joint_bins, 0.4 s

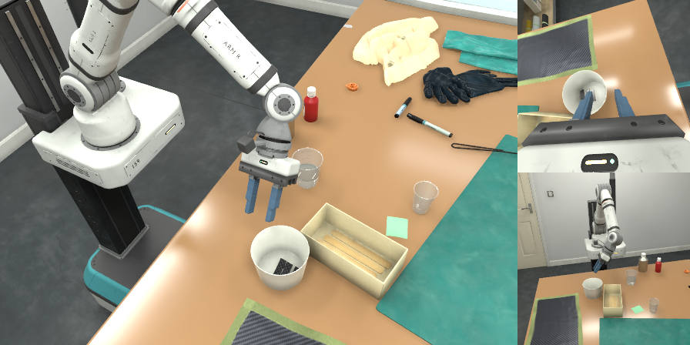R joints -2 31 101 -45 55 -53, 609 -113 139, 5 -58 -81, -99 7 -11, 40. Torso joints 530. Camera 909 -559 832, -37 57 -73, 87 49 -7

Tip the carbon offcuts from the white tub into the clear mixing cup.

129 138 128 110 131 143 93 128
